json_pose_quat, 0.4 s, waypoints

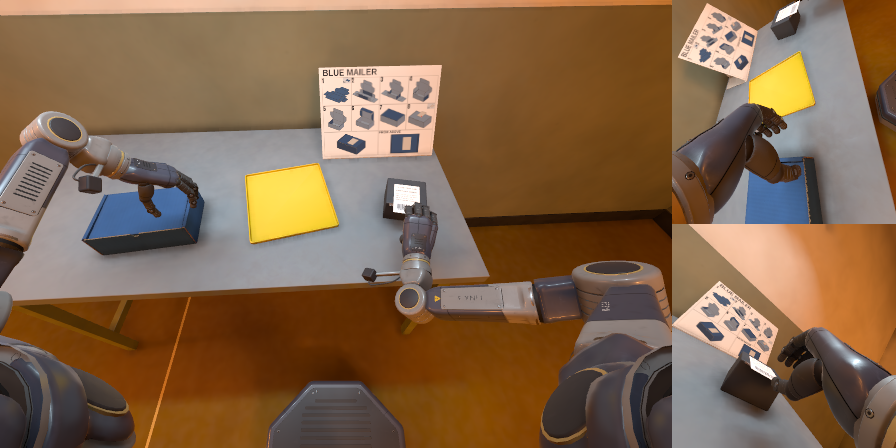R 542 -189 108, 84 -14 -53, 52 -9 85, 25, tips 15 27 124, 21 67 125, 4 67 125, -13 68 122, -28 70 109. L 531 394 167, -7 8 -99, -51 85 11, 63, tips 15 -8 125, 21 -86 125, 4 -86 125, -13 -87 121, -27 -89 109. Base. Head 0 53. Camera 108 1 657, 60 0 -80, 0 -100 0
{"right": {"position": [0.542, -0.189, 0.108], "rotation": [0.371, 0.669, 0.563, 0.312], "gripper": 0.025, "thumb": [0.015, 0.027, 0.124], "index": [0.021, 0.067, 0.125], "middle": [0.004, 0.067, 0.125], "ring": [-0.013, 0.068, 0.122], "little": [-0.028, 0.070, 0.109]}, "left": {"position": [0.531, 0.394, 0.167], "rotation": [0.023, 0.267, -0.962, -0.049], "gripper": 0.063, "thumb": [0.015, -0.008, 0.125], "index": [0.021, -0.086, 0.125], "middle": [0.004, -0.086, 0.125], "ring": [-0.013, -0.087, 0.121], "little": [-0.027, -0.089, 0.109]}, "base": [0.000, 0.000, 0.000], "head": [0.001, 0.920]}

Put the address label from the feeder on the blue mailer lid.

{"right": {"position": [0.580, -0.197, 0.077], "rotation": [0.370, 0.670, 0.563, 0.312], "thumb": [0.015, 0.026, 0.125]}, "left": {"little": [-0.027, -0.089, 0.110]}}
